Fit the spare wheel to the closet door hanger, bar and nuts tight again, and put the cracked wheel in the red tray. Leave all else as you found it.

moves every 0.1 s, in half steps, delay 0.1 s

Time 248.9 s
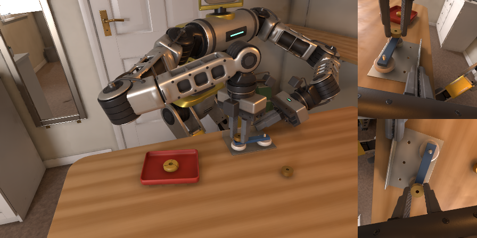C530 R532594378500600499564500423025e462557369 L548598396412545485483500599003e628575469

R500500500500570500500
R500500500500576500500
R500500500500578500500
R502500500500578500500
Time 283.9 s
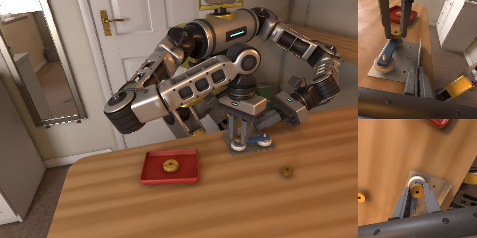C530 R532595378500600501436500577025e464564370 L548598396412545485483500599002e628575469

hold
R500500500500500500514
hold
hold
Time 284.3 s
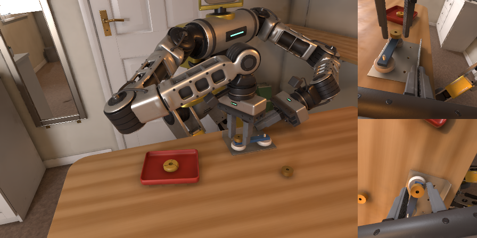C530 R532595378500600501437500577039e464564370 L548598396412545485483500599002e628575469

hold
hold
R500500500500474500500
R500500500500426500500
R500500500500394500500
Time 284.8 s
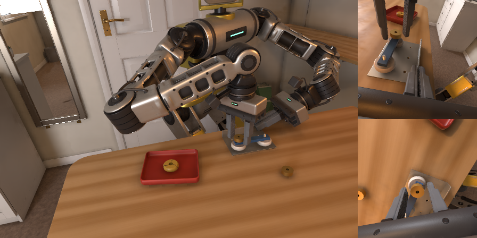C530 R532595378500600501425500566039e464564370 L548598396412545485483500599002e628575469

R500500500500384500500
R500500500500382500500
R500500500500382500500
R500500502500384500500
